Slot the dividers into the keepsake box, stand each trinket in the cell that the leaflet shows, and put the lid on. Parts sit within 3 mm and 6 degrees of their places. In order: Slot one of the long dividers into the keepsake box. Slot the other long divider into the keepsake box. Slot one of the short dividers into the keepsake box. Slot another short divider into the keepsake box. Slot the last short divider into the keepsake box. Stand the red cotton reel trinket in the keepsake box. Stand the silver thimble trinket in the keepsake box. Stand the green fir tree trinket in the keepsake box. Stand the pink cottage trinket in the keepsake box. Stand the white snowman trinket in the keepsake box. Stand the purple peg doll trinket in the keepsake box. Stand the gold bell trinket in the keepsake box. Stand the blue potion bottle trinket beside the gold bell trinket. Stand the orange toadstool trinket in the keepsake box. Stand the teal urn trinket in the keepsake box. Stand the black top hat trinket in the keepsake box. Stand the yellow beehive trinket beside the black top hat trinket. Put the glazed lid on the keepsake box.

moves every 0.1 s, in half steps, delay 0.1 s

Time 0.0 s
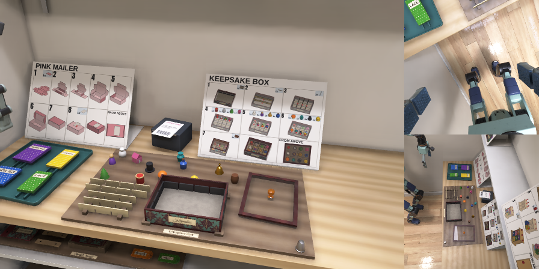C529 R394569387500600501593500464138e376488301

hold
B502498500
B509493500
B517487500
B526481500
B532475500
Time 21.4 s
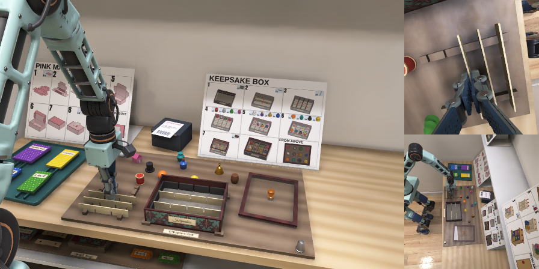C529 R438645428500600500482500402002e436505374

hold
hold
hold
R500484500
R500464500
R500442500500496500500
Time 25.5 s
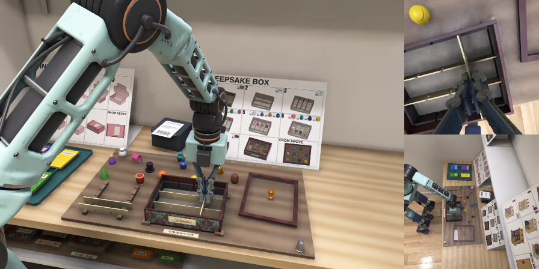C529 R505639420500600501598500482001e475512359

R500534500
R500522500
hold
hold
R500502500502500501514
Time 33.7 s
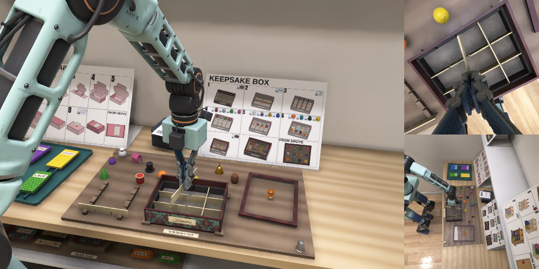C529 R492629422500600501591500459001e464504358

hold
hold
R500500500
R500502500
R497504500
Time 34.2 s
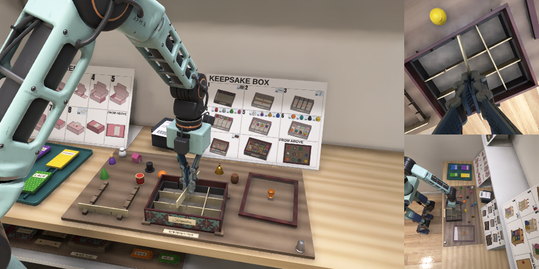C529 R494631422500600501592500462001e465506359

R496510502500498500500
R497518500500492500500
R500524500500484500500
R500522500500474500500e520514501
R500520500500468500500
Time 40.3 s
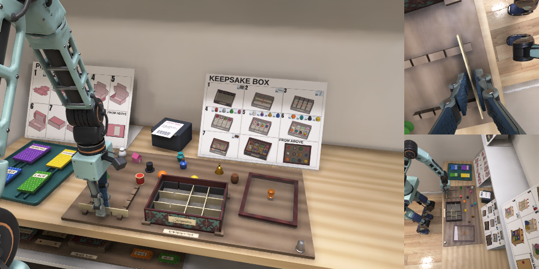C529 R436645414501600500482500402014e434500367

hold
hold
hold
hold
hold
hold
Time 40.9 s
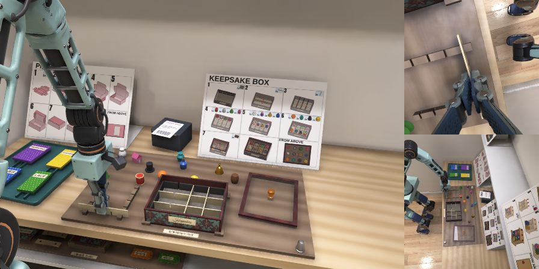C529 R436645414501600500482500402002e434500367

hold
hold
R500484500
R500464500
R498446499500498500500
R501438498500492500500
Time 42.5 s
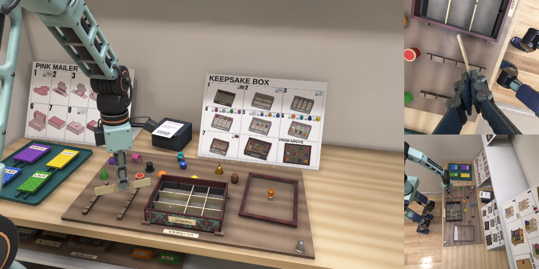C529 R452627417500600500538500408001e441495356

R549500510500462500500
R549502510501464498500
R551500511501462498500
R549500510500462500500
R549502510500462500500
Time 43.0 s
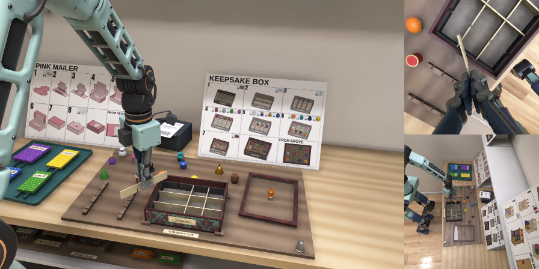C529 R466627420500600501568500427001e448498357

R550502508500462500500e538514501
R550502508501462498500
R548504509501466498500
R535514508500474500500
R522524505500484500500
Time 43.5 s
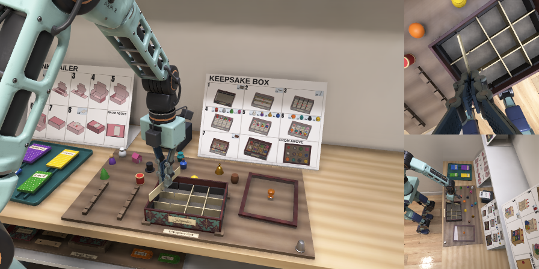C529 R479628423500600501589500455001e457502358

R510520501
hold
hold
hold
R500504503
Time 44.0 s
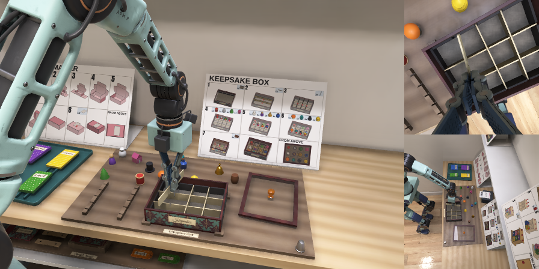C529 R482631423500600501592500461001e460504360

R500510503500498500500
R499518502500490500500
R500524500500482500500
R500524500500474500500
R500520500500470500500
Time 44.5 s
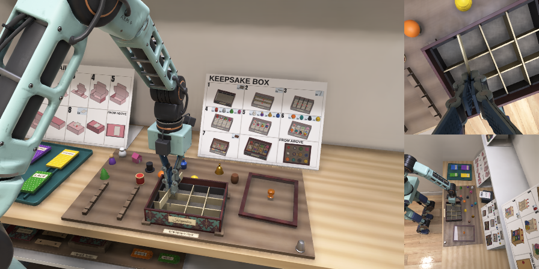C529 R482635424500600501595500468001e462506361

R501522498500480500500
R498528499500492500500
R498534499
R500534500
R500522500
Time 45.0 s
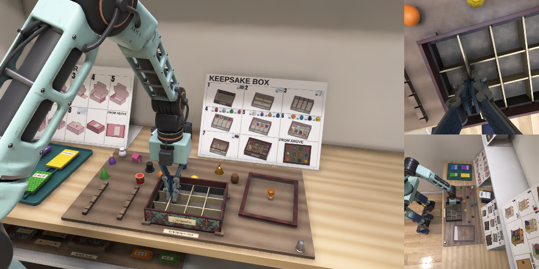C529 R482642424500600501598501483001e465509364

hold
R500502500
hold
R500502500500500500514
R500502500500500500508
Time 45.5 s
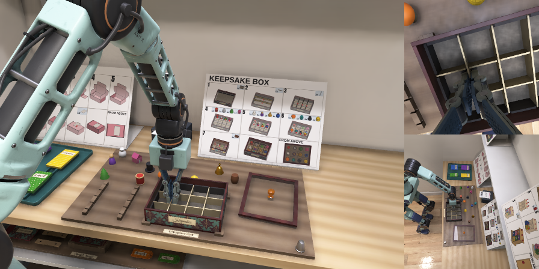C529 R482644424500600501598500483001e466510365

hold
hold
hold
hold
R500486500
R500468500
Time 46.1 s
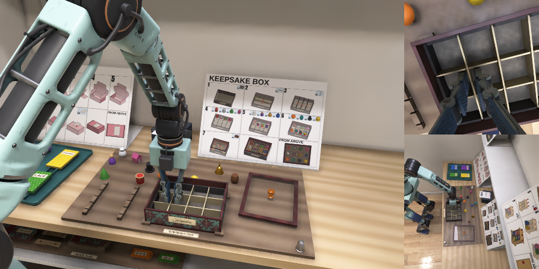C529 R482644424500600500598500483014e466510365

R499446502500492500500
R496432505500484500521
R479434522500478500500
R459450539500472500500
R441474555499468502500
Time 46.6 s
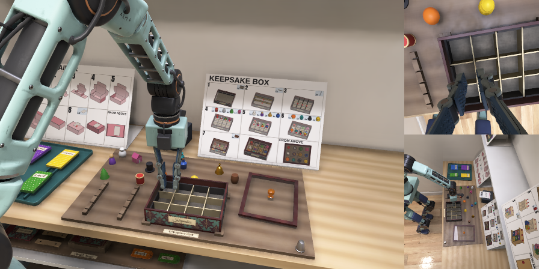C529 R479629427500600501600500495025e462505360

R433494561499468502500
R428504567500468500500
R429506566501468498500e494526545
R437514557500472500500
R449526546500476500500
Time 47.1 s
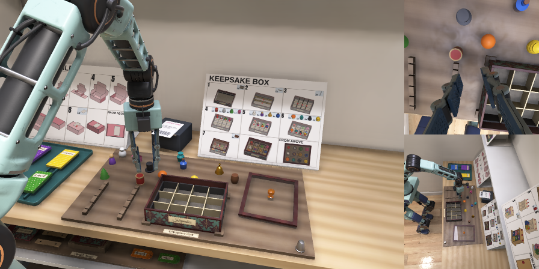C529 R460628444500600500597500525035e459509369

R470536527500486500500
R488536511
R502522501
hold
hold
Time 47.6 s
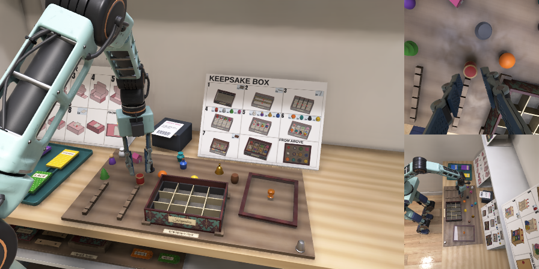C529 R455636449500600500594500533035e458515377

hold
hold
R500510500
R498520499500498500500
R498526499
R498522499
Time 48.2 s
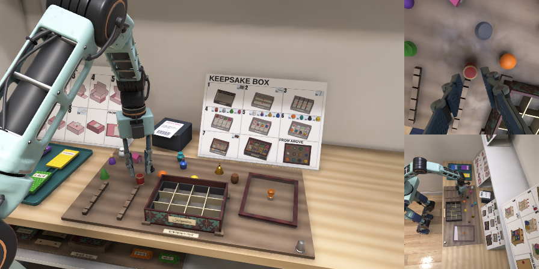C529 R455638449500600500594500534035e459516378

R500514497
hold
hold
R500498503502500501484
hold
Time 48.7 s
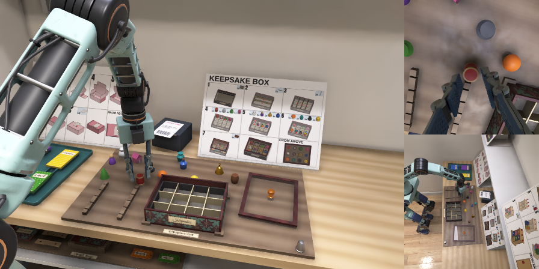C529 R455641448500600500594500534035e459517379

R500500500
hold
hold
hold
R500486500
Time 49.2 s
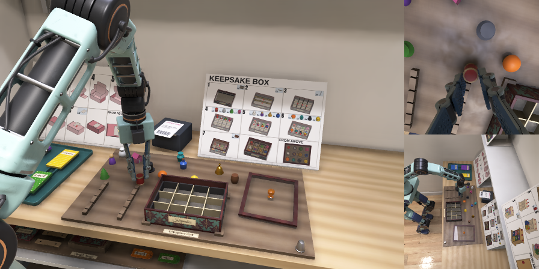C529 R455641448499600501594501534025e459517378

R500466500
R503442500500498500500
R508428496498492499500
R533434483498486499500
R559456466500482500500
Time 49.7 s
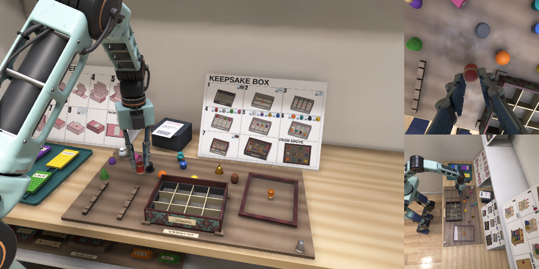C529 R456627448500600501592500538025e458512374

R580480455499480502500
R584498453499478502500
R573520459499480502500
R561534468498484499500
R534542481500490497500
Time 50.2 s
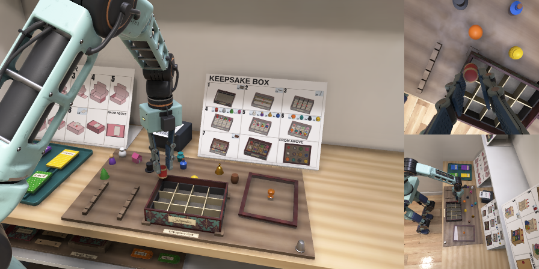C529 R476626437498600500584501554025e465508363

R511538493
R500524500
hold
hold
hold
R500514500
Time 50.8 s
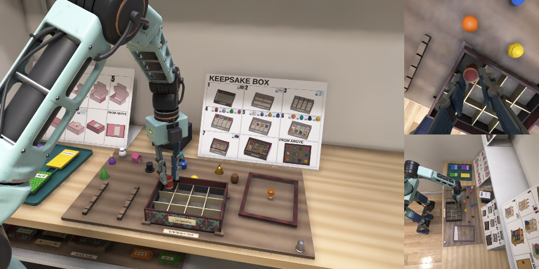C529 R479633435500600500582500557025e468511364

R500528500
R500532500e516516508
R500526500500500500515e513514506
R501514498500500500505
hold
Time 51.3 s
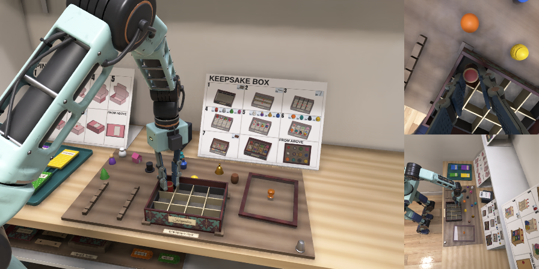C529 R479638435500600500582500557027e471514366

hold
R500500500
hold
hold
R500500500500500500489
hold
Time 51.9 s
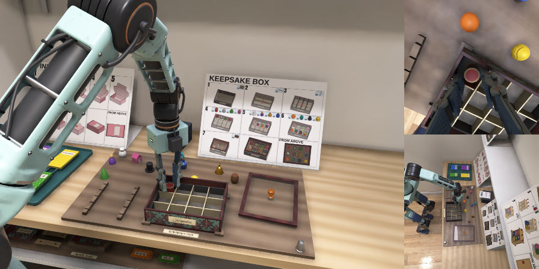C529 R479639435500600500582500557030e471514366

hold
hold
hold
hold
R500492500
R498482499
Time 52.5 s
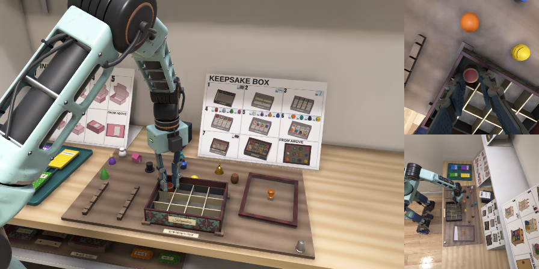C529 R479639435500600500582500557025e471514366

R498478499
R500480500
R500488500
hold
hold
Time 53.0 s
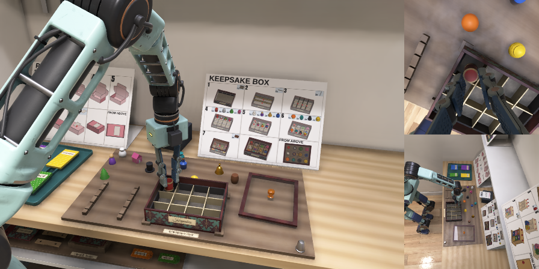C529 R479634435500600500582500557025e469512364

hold
R499510502
R500520503
R500522503
R502518501500500500515
R500512500500500500506
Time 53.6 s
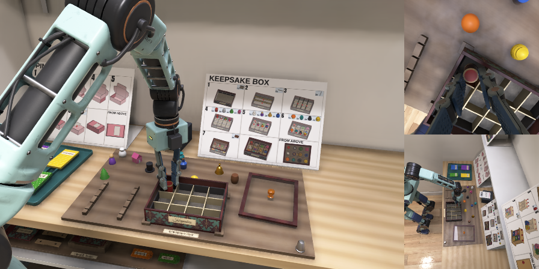C529 R479638435500600500582500557025e470514366

hold
R500500500
hold
hold
R500482500
R504464498
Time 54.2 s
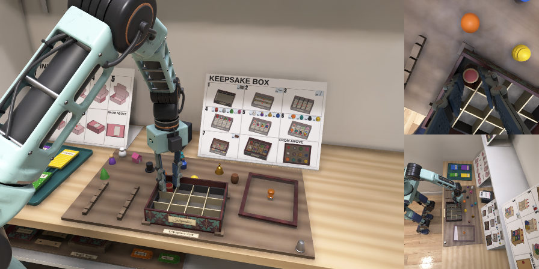C529 R479639435499600500582501557031e471514367

R519446490500508500500
R538442477500516500497
R562460463502520501500
R584486453500522500500
R596500447500524500500
